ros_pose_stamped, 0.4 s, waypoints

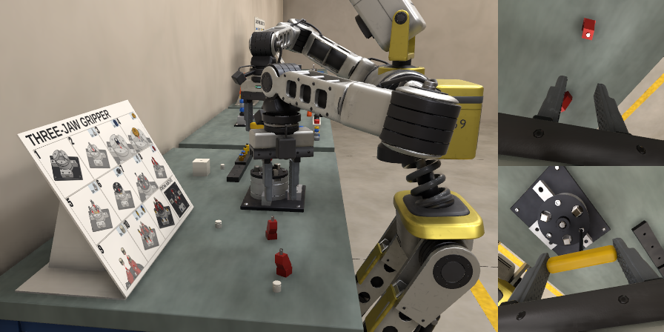R 363 -44 1040, 0 0 -100, 89 -45 0, 79. L 296 300 980, 0 0 -100, -95 -30 0, 36. Base. Camera 242 1135 1257, 13 -96 -26, -99 -13 0
right_pose: {position: {x: 0.3632, y: -0.0443, z: 1.0401}, orientation: {x: -0.851, y: -0.525, z: 0.000, w: 0.002}}
right_gripper: {position: 0.0787}
left_pose: {position: {x: 0.2955, y: 0.3002, z: 0.9798}, orientation: {x: 0.807, y: -0.591, z: 0.001, w: 0.001}}
left_gripper: {position: 0.0360}
base: {forward: 0.0000, left: 0.0000, turn_left: 0.000}

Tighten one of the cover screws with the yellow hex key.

right_pose: {position: {x: 0.3642, y: -0.0440, z: 1.0381}, orientation: {x: -0.876, y: -0.482, z: 0.000, w: 0.002}}
right_gripper: {position: 0.0687}
left_pose: {position: {x: 0.2956, y: 0.3002, z: 0.9798}, orientation: {x: 0.807, y: -0.591, z: 0.001, w: 0.001}}
